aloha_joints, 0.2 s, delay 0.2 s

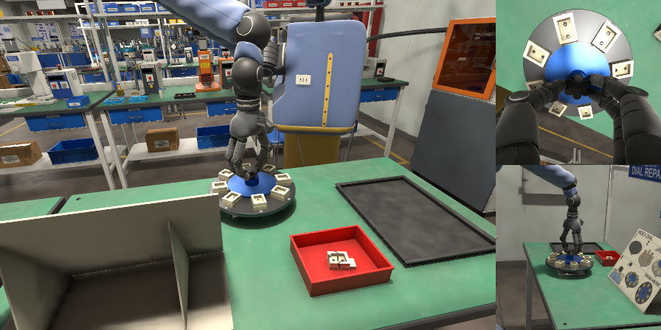R joints 126 31 -126 113 -64 22 -156, 709 -157 120, 0 0 -100, 81 -59 0, 41, tips 0 -34 177, 15 30 178, -15 29 178. Torso joints 553. Camera 1352 16 473, -86 -24 -46, -25 97 -4
[2.199, 0.538, -2.193, 1.972, -1.121, 0.383, -2.730, 0.27, 0.000, -0.034, 0.177, 0.015, 0.030, 0.178, -0.015, 0.029, 0.178, 0.553]

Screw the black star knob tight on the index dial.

[2.199, 0.538, -2.193, 1.972, -1.121, 0.383, -2.729, 0.14, 0.000, -0.005, 0.167, 0.015, 0.008, 0.171, -0.015, 0.008, 0.171, 0.553]
